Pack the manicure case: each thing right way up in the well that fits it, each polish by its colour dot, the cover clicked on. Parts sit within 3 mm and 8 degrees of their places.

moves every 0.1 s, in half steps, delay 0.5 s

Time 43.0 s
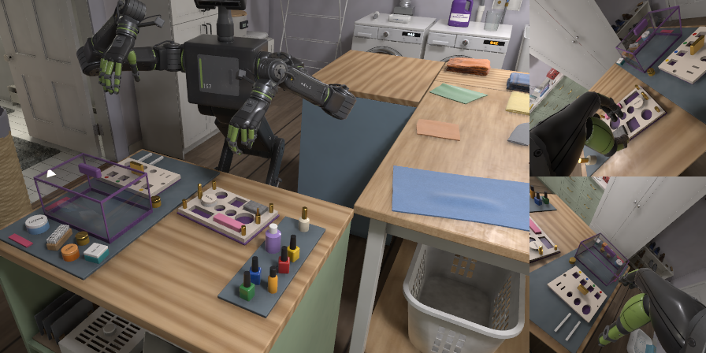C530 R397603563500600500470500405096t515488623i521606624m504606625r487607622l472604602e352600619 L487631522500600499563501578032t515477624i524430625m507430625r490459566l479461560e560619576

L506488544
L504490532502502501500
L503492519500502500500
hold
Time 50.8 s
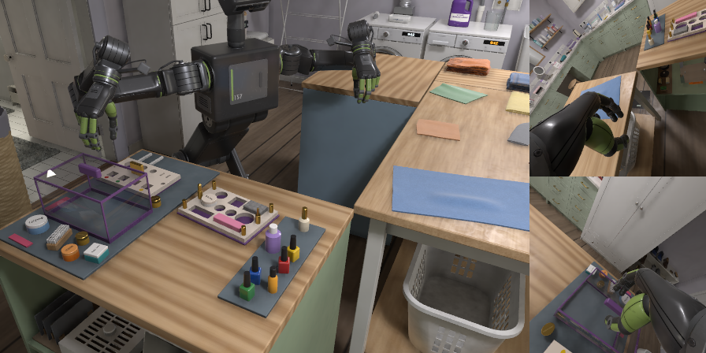C530 R399617494501600500462500407047t515516624i523579625m506577625r490540566l479539559e365612562 L581623601500600499480501598032t515477624i524430625m507430625r490459566l479461560e599615686

Rt500499500i501500500m500501500r500500501
R502500501
hold
hold
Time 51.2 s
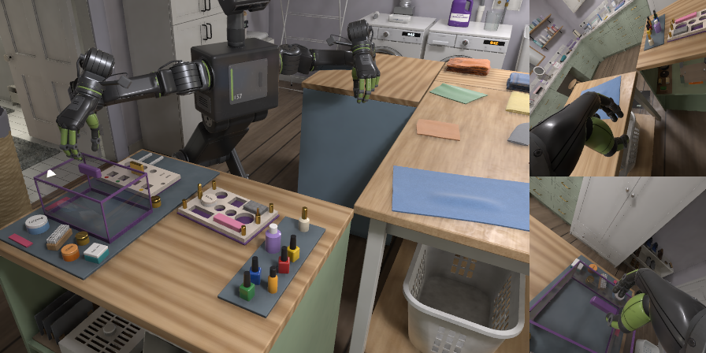C530 R389625492500600500455500411037t515521624i523573625m506572625r490540566l479539559e362615568 L580623601500600499480501598032t515477624i524430625m507430625r490459566l479461560e599614686

R501498503
hold
hold
R502498501
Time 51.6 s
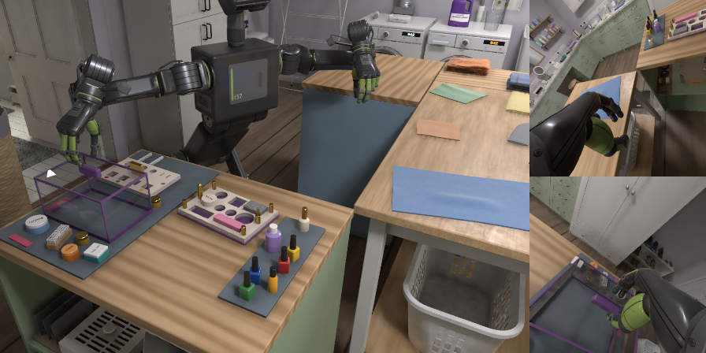C530 R388627492500600500454500411035t515522624i524572625m506572625r490540566l479539559e362616569 L580623601500600499480501598032t515477624i524430625m507430625r490459566l479461560e599614686

hold
hold
R504496502
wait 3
R502502501
R503506499
R503510499
R505516498
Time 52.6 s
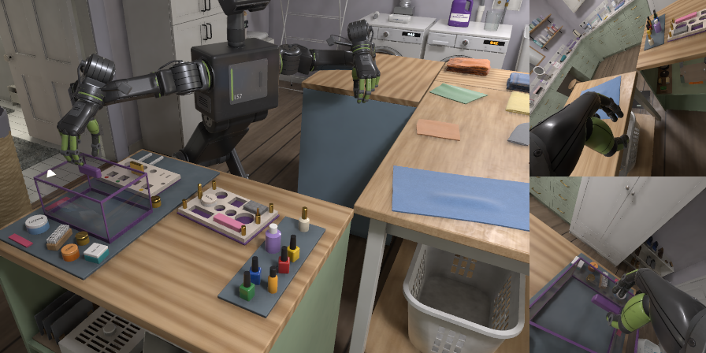C530 R388627492500600500455500411036t515521624i524572625m506572625r490540567l479539559e362616569 L580623601500600499480501598032t515477624i524430625m507430625r490459566l479461560e599614686

R505522498
R503524499
R502522501
R502520501
R502514501
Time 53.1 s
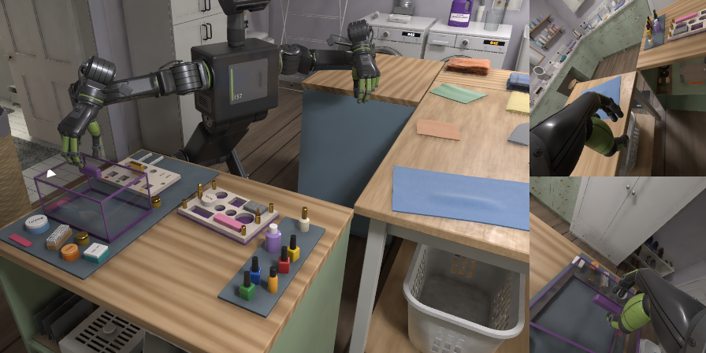C530 R389629492500600500455500411036t515521624i524572625m506572625r490540567l479539559e361616570 L580623601500600499480501598032t515477624i524430625m507430625r490459566l479461560e599614686

R502508501
hold
hold
Rt500504500i500495500m500496500
